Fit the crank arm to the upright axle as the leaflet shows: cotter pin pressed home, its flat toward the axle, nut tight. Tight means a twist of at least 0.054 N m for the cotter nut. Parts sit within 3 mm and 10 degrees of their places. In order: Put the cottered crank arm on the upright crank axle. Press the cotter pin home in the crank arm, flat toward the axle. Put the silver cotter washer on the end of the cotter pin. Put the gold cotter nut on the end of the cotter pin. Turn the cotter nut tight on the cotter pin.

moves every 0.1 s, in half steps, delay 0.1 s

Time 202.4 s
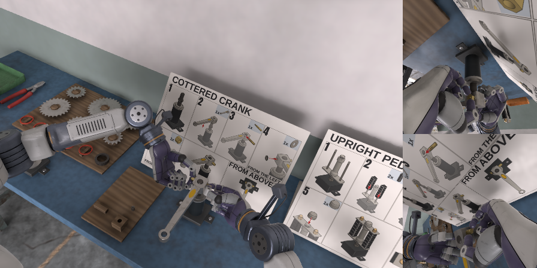C544 R521664371411500546535565568006t517532606i518562608m506543574r490540566l479539559e577662252 L515663373586501449517405527002t518466606i518441607m506456573r490460565l479461558e402648371

Rt500504500i501494499 Lt502486493i503512493m500500497r500500497l500500497
Ri501495500 Lt502486493m500500497r500500497l500500498
Rt500499499i500497498 Lt501485492i501514493m500500497r500500497l501499498
Rt501506496i501492495m500500498r500500498l500500498 Lt501485492m500500497l501499498
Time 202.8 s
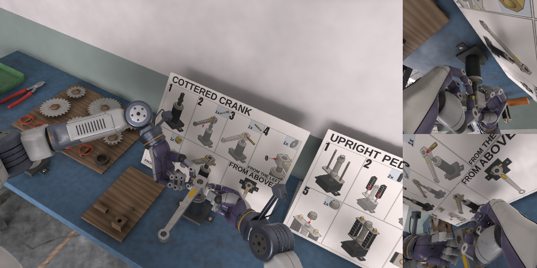C544 R522664371411500546535565568000t517535606i519557609m506543574r490540566l479539559e577662252 L515663373586502449517405527000t518464605i523442606m506456569r490459562l479461556e402648371

R500500500499500503500t502513492i503487491m500500497r500500497 L503502501501500497500m500500497r500500497l500499498
R499500498490500506500t502515492i503486491m500500497l500500497 L502500499510500494500t503484491i500514491m500500497l500500498
R501500497477500511500t502514493i503486492m500500497r500500497 L501502497521500487500m500500497r500499497l500500498
R501498497472500515500t502512494i503488493m500500497r500500497l501501498 L501502497526500485500
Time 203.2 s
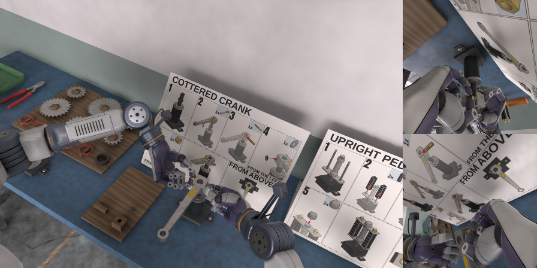C544 R521664371411499546533569564000t517536605i519556607m506543571r490540563l479539557e577662253 L515663373586501450514403522000t517464606i519443607m506456565r490459559l479459553e401649371

R499498498470500516500t502507497i502492496m500500497l501501498 L501500497526500485500m500499498l500499499
R499500498472500515500m500500497r500501497l500501498 L501500497526502485500
R499500498473500513500t502506497i501493496m500500497l500500498 L501500497526502485500t502484490m500499499r499499499l500499499
R500498500482500509500m500500497r500501497l500500498 L501502497526500483500
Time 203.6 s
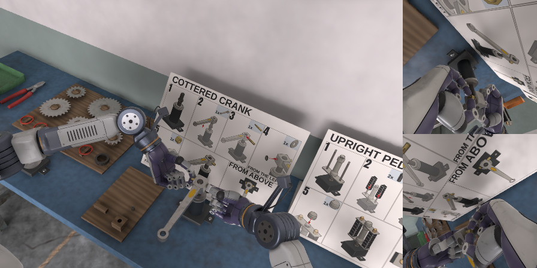C544 R521664370411499546524584548000t517536606i520556608m506543567r490541559l479540554e577660256 L515663373586502449503400503000t519464606i518443607m506455563r490458557l479459552e397650370

Rm500500497l500501498 L502502499526500483500
Rm500501498r500501498 L502500499518500491500
R500500500 Lt501487493i503511493
Lt500496498i501504498
